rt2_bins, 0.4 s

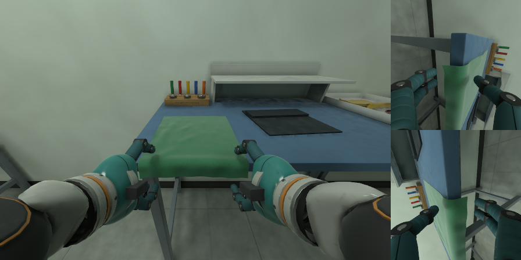R 416 -101 842, 84 9 -53, -54 0 -84, 67, tips 0 -41 146, 12 43 147, -12 43 147. L 417 103 843, 84 -8 -53, 53 0 85, 68, tips 0 43 145, 12 -43 147, -12 -43 147. Base. Head 0 29. Camera 199 0 1062, 88 0 -48, 0 -100 0

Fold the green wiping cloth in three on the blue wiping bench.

0 139 128 133 128 119 128 114 128 128 128 128 128 128 128 128 128 139 129 133 128 118 128 114 128 129 128 128 128 128 128 128 128 128 128 128 128 128
